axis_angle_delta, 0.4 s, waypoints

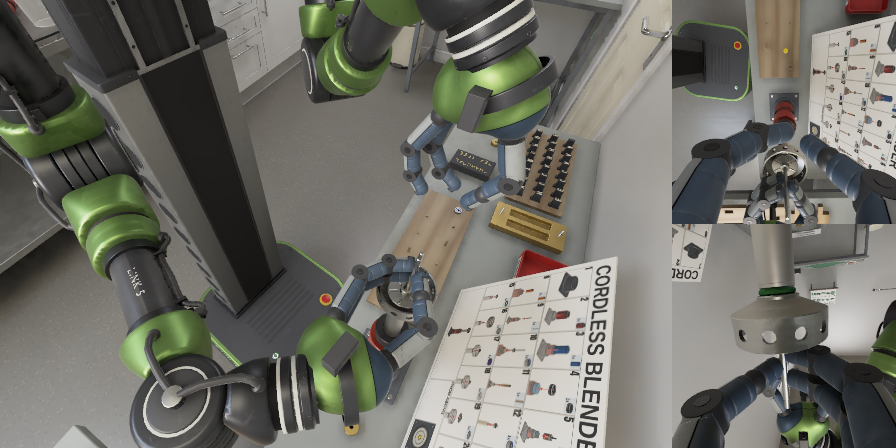R 475 -82 1117, 2 100 0, -100 2 0, 0, tips 0 -9 144, 12 9 145, -12 8 146. L 460 13 1168, 1 0 -100, 100 5 1, 20, tips 0 22 146, 12 -1 142, -12 -29 147. Base. Camera 521 -265 1434, -38 47 -79, 78 63 0

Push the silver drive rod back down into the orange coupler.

right position: 0.0 0.0 0.0; gripper: 0.0; thumb: 0.0 1.6 -0.8; index: 0.0 -1.4 -0.6; middle: 0.0 -1.5 -0.7
left position: 1.4 -7.9 3.2; rotation: 0.08 0.03 -1.00 1.6; gripper: 2.0; thumb: 0.0 0.0 0.0; index: 0.0 -0.1 -0.1; middle: 0.0 0.0 0.0
base: 0.0 0.0 0.0
